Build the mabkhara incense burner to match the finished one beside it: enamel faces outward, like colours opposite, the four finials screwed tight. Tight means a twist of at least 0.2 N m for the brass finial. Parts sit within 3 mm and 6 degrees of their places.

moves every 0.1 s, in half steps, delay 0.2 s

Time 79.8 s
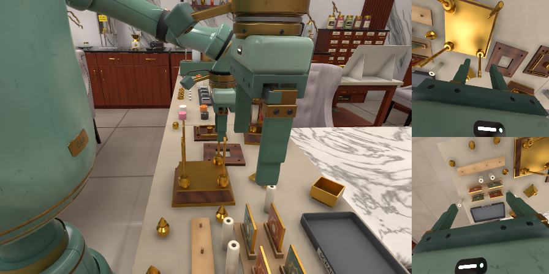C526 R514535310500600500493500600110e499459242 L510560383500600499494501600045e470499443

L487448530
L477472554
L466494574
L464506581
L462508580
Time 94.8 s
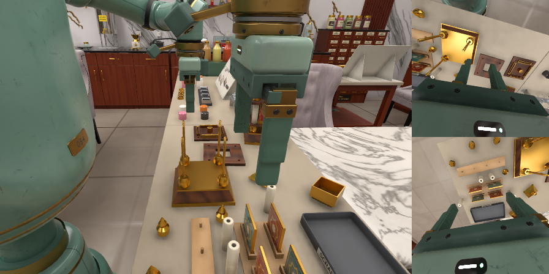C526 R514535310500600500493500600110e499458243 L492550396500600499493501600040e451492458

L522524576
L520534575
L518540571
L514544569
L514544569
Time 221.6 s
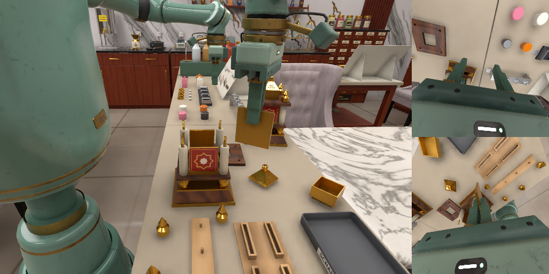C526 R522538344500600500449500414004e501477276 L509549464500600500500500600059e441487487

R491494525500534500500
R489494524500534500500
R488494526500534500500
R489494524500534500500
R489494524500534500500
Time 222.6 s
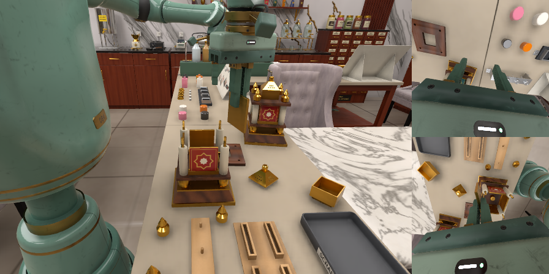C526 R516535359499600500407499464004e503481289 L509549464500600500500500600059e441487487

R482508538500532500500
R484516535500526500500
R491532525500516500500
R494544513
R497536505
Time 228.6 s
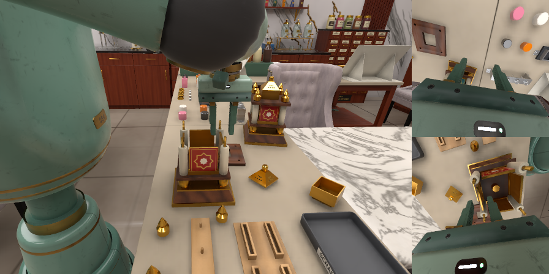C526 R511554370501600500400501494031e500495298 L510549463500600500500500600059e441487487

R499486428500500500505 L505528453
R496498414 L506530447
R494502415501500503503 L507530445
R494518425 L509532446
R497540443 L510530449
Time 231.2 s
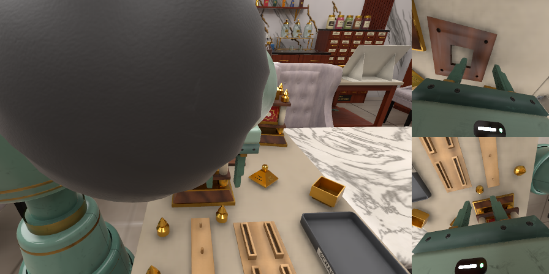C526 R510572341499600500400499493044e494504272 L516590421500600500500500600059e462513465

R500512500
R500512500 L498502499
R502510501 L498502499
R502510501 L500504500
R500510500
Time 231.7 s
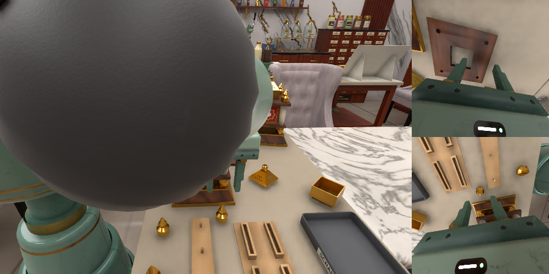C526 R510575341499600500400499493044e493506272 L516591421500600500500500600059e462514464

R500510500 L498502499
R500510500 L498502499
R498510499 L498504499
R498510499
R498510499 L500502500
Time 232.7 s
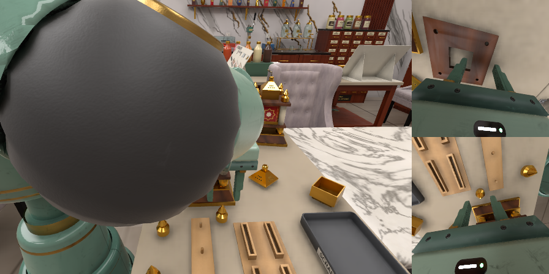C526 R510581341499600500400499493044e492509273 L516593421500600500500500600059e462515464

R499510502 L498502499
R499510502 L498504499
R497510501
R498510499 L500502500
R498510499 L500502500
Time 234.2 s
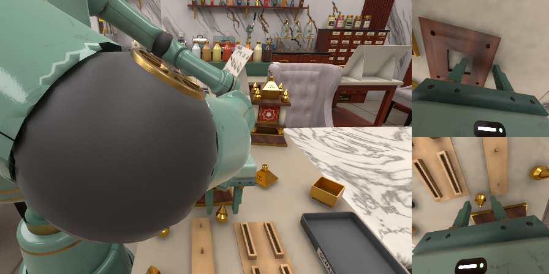C526 R510591341499600500400499493044e490514275 L516596421500600500500500600059e462516463

L500500500
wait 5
R500500500
R502506501
R502514501
R502516501 L501500503
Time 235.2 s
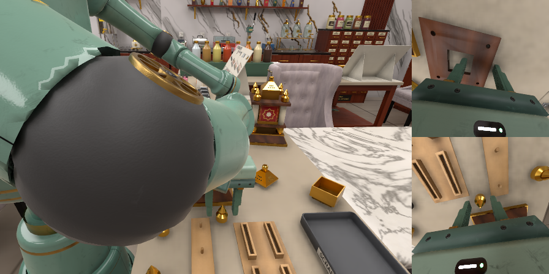C526 R510591341499600500400499493044e490515276 L516596421500600500500500600059e462516463

R502516501 L502500504
R500512500
hold
R499506497
hold
hold
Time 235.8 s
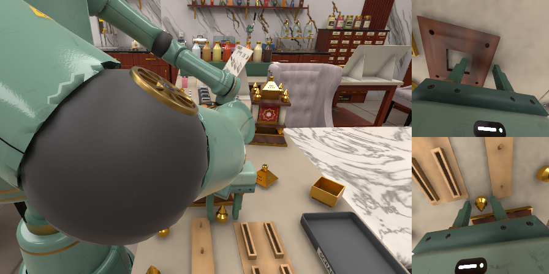C526 R511594342499600500400499493044e489516277 L516596421500600500500500600059e462516463

hold
R499506497499500497500
L502502501
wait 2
R499506497500500500494 L502502501500500500460
L502502501500500500460
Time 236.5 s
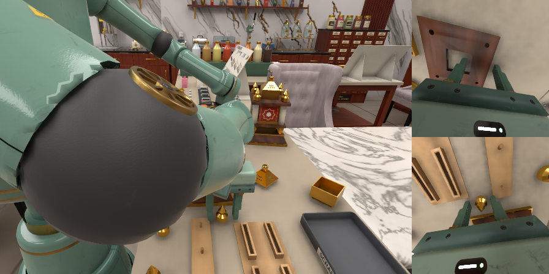C526 R511594342500600500400500493044e489516277 L516596421500600500500500600059e462516462

R506506499499500497494 L500502500500500500460
L500502500500500500490
R508506498501500498494 L500502500500500500490
L500502500500500500490
R502504501499500497494
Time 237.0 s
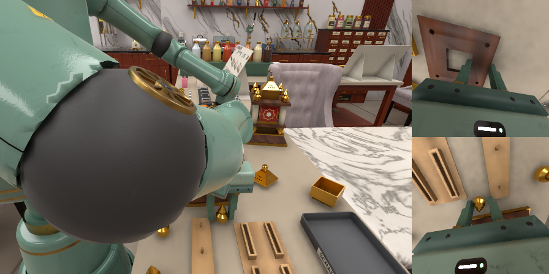C526 R510595341499600500400499493028e489516277 L516596421500600500500500600039e462516463

hold
R498500499501500498494
hold
R500500500
hold
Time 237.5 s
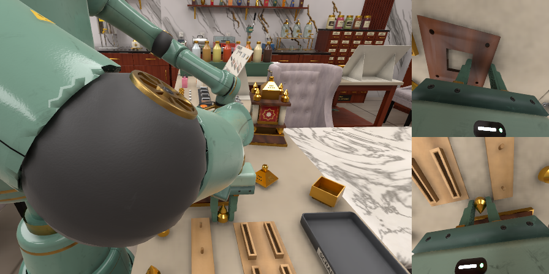C526 R511595341500600500400500493025e489517277 L516596421500600500500500600039e462516463

hold
R500490500 L500496500
R499476497 L500488500
R499458497 L501474498
R501442496 L501462498
R500428488 L500452500
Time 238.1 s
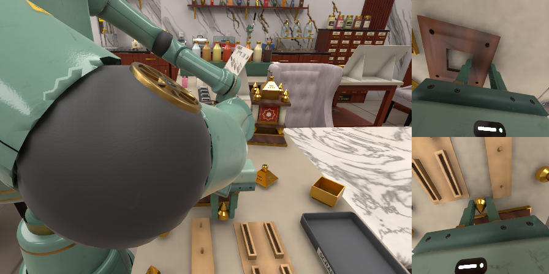C526 R511590341500600500400500493025e490514275 L516593421500600500500500600039e462515464

R501420479 L500446500
R500420474 L498444499
R501426472499498502500 L498444499
R500442474499488502500 L497446498
R501460477499478502500 L493448496
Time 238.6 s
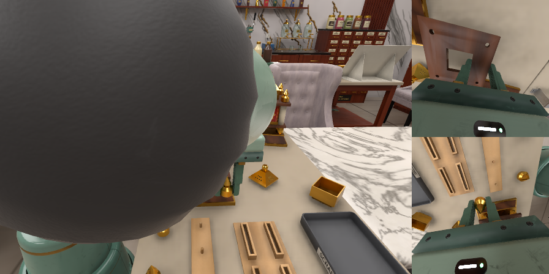C526 R511569335500600500400500492025e493502266 L516579421501600500500500600039e463508468

R501470477500470500500 L493448496500498500500
R501474477500466500500 L494446494
R501478477500466500500 L494444494501498503500
R500478478500466500500 L495442497
R501476479500468500500 L494446498500498500500
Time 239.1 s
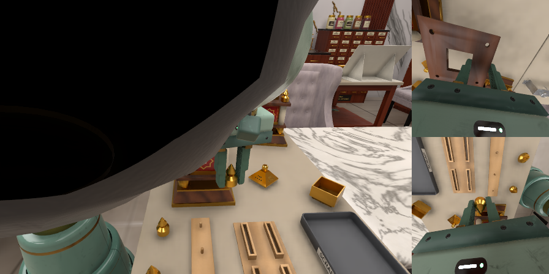C526 R512561329500600500406500465025e493495260 L515564420500600500499500600039e464501471

R503474481500468500500 L491446496
R503476481500466500500 L489450491
R503480481500466500500 L490456486499498502500
R502482482500468500500 L490462479
R500484488500468500500 L488468471
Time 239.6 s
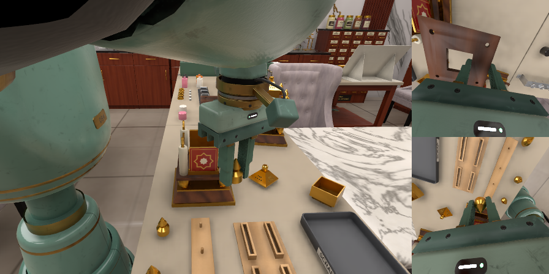C526 R513555323500600501422500437025e492488255 L513550418500600500497500600039e465494473

R500488493500466500500 L486480462500498500500
R501492496500466500500 L482488457
R501492496500468500500 L481494452
R501492496498468499500 L479500448
R501492496500468500500 L480502446499498502500
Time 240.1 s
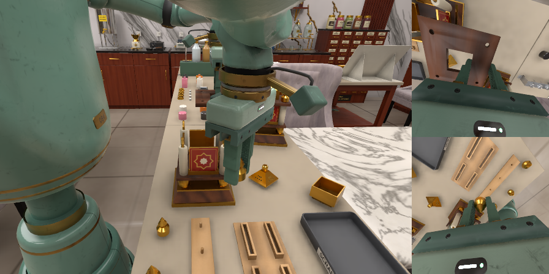C526 R513552321500600501447500415025e491484253 L509545408500600500496500600039e470491469

R499492497500466500500 L480502446
R501492496500466500500 L482502447
R501492496500468500500 L481502449
R501490496500468500500 L482502450e522510467
R501490496500466500500 L483502449498498499500
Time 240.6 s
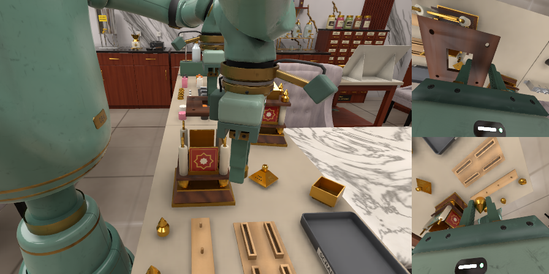C526 R514550320500600500476500403025e492481253 L504546393499600500495500600039e478492460

R501492496500466500500 L484506451
R499492494500468500500 L487510458
R499492497500468500500 L490518475
R501492498500466500500 L493524488
R501492498500466500500 L497520498
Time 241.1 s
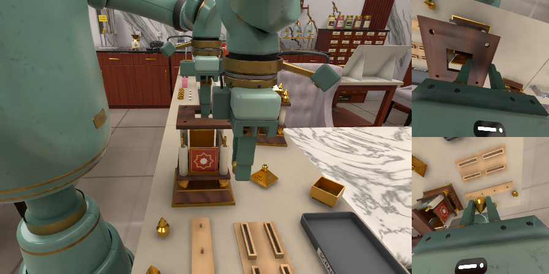C526 R514548319500600500509500400025e491478252 L500549381500600500494500600039e482495452

R499490497500468500500 L497512501
R499492497500472500500
R499494497500478500500e500486500
R498496499500486500500 L500498500
R498498499500492500500
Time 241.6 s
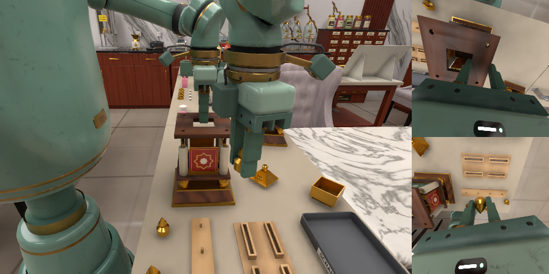C526 R514546318500600500536500407025e491474252 L499552381500600499494501600039e482497451

R500498500500496500500
hold
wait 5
L497498501
hold
hold
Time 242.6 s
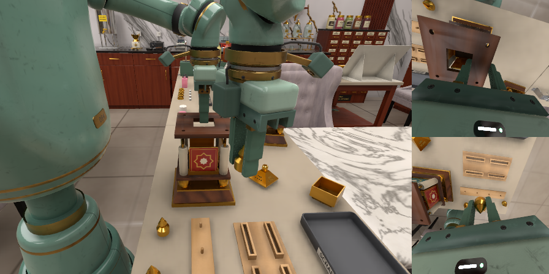C526 R514546318499600500540500408025e491474252 L500552381500600499494501600039e482497451

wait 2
L496498499500498500500
L496500499
L497504498
L498508499
L500508500
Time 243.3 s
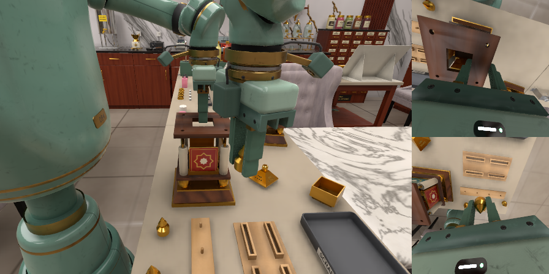C526 R514546318499600500540500408025e491474252 L499552381500600500493500600039e482497451

L499508502
L499510502
L500510500
L498508499
L497504501
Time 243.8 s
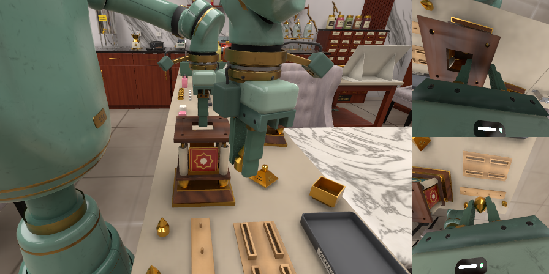C526 R514546318499600500540500408025e491474252 L499555381500600500493500600039e481499451

hold
hold
hold
L498500499
hold
L498502499
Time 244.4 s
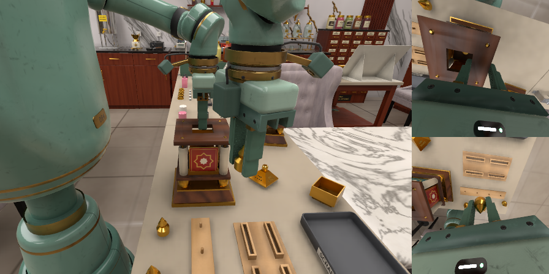C526 R514546318499600500540500408025e491474252 L499557381500600500493500600039e481500451

L498506499
L498508499
L498508499
L500498500
hold
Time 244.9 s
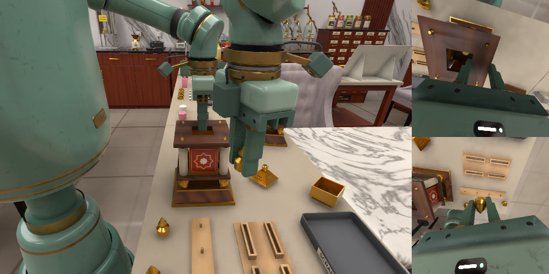C526 R514546318500600500540500408025e491474252 L499558381500600500493500600039e481500451

hold
hold
hold
hold
hold
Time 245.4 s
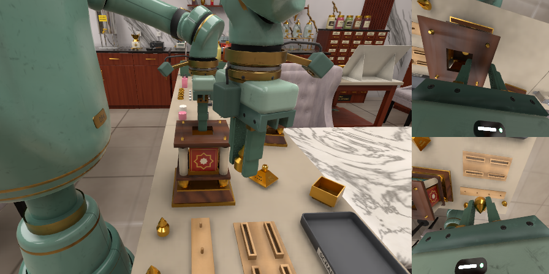C526 R514546318499600500540500408025e491474252 L499558381500600500493500600039e481500451

L498498499500502500500
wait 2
L500500500
L500504500
L498506499
L497508501
L500498500
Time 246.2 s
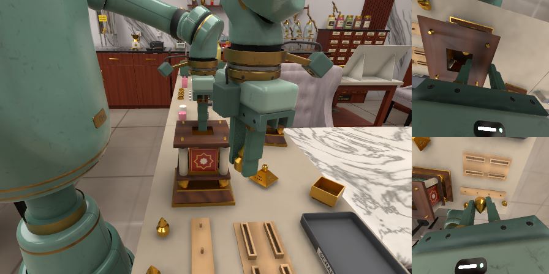C526 R514546318500600500540500408025e491474252 L499558381501600500494500600039e481500451

hold
hold
hold
hold
hold
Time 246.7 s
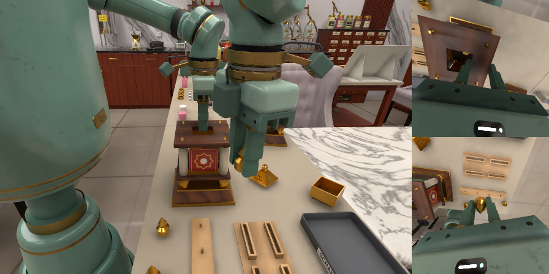C526 R514546318499600500540500408025e491474252 L499558381500600500494500600039e481500451

L497500501
hold
hold
L499502502
hold
hold
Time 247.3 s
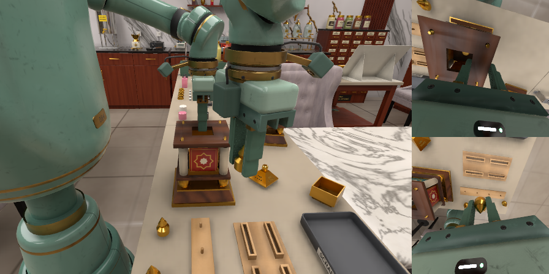C526 R514546318499600500540500408025e491474252 L499558381500600500494500600039e481500451

hold
L500500500
L499502502
L497502501
hold
L500500500
L500502500
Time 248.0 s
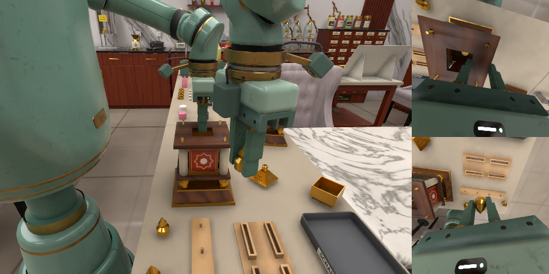C526 R514546318499600500540500408025e491474252 L499559381500600500494500600039e480501451

hold
hold
L498500499
L498502499
hold
L499502502
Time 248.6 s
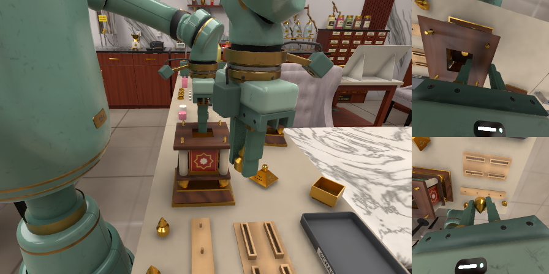C526 R514546318499600500540500408025e491474252 L499559381500600500494500600039e480501451

hold
hold
L500500500
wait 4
L499500502501500498515
hold
hold
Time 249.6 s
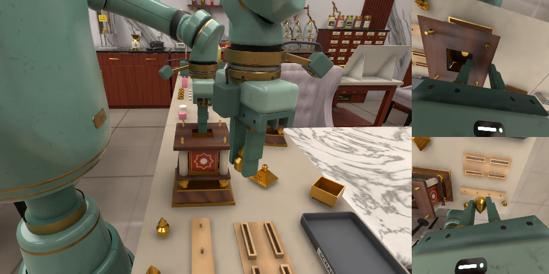C526 R514546318499600500540500408025e491474252 L499559381500600500494500600043e480501451

hold
L498500499
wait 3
R499498502500496500500 L500490500
R498498503500490500500 L499476502
R498498506500484500500 L499460502
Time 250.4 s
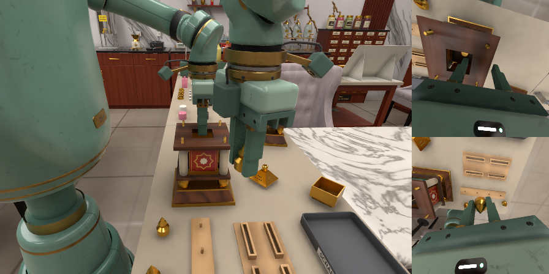C526 R514546318499600500540500409025e491474252 L499559381500600500494500600054e481501451

R499496509500478500500 L498446503
R500496512500472500500 L498444518500504500500
R499498516500468500500 L496448538500510500500
R496498517500466500500 L496464562499518502500
R497498515500466500500 L495478578499522502500e454492563
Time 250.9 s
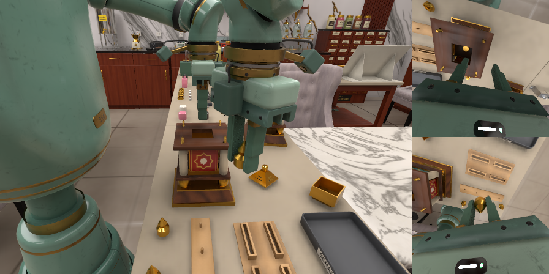C526 R514546321499600500558500419025e493472255 L499547384501600500497500600054e481491456

R497498515500466500500 L496486586502524501500
R496496514501466498500 L498490587502526501500
R497496512501466498500 L498488583500524500500
R498498513500466500500 L498488580500524500500
R498500513500466500500 L498488583502524501500
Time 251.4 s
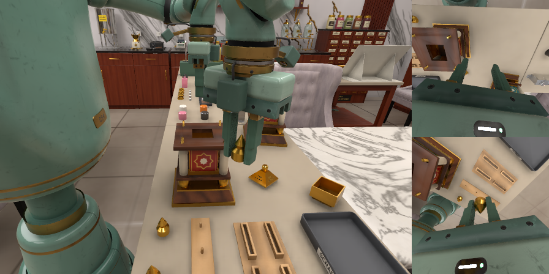C526 R514545325500600500582500442025e495471258 L498541406500600499519501598054e466489473

R498498513500466500500 L498488583502524501500
R498496513500466500500 L499488585500524500500
R498496513502466501500 L499490585500524500500
R498498513502466501500 L498490573503520499500
R498498513500466500500 L498490561503518499500
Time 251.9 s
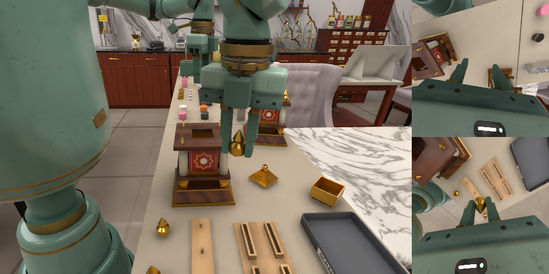C526 R513545329500600500596500472025e496469262 L498538429500600499541501591054e448485485

R498498513500466500500 L499492542500512500500
R498498513500466500500 L497496522500506500500
R498498513500466500500 L498498511
R500496514500466500500
R499496516500466500500
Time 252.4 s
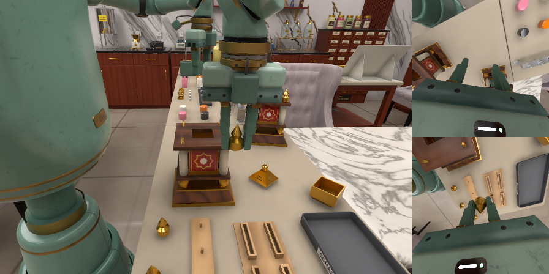C526 R513545333499600500600501506025e498467266 L497536442500600499552501585054e441483488

R498498518500466500500
R500500519500466500500
R499502521501466498500
R496502521501466498500
R496500521500466500500
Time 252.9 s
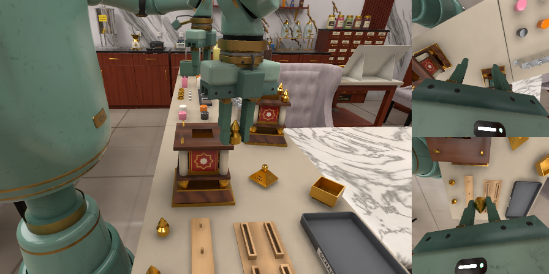C526 R513545338499600500592501538025e499466271 L497536442500600499552501585054e441483488

R499498521500466500500
R499500521502466501500
R499500521500466500500
R499500521500466500500
R499500521500466500500
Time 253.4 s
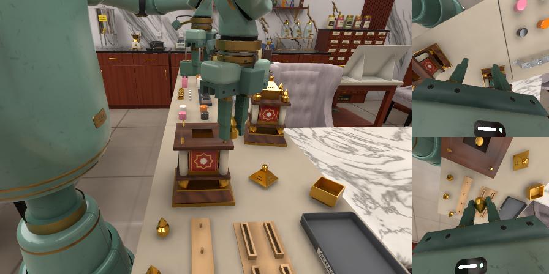C526 R512545344499600500575500566025e501465277 L497536442500600499552501585054e441483488

R499500521500466500500
R499500521500466500500
R497500522500466500500
R496498521501466498500
R497498522503466499500
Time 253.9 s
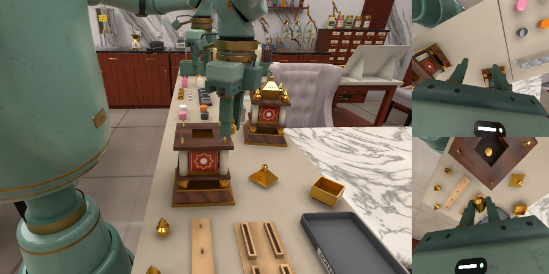C526 R512546349499600499549501587025e502464284 L497536442500600499552501585054e441483488

R499500521502466501500
R499502521500466500500
R500504519500466500500
R500508519500466500500
R499516516500470500500
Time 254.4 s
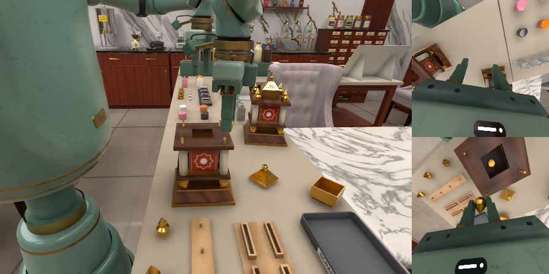C526 R512546355500600500517500598025e502464289 L497536442500600499552501585054e441483488

R498520513500476500500
R499516509500484500500
R499510504501492498500
R499504502
hold
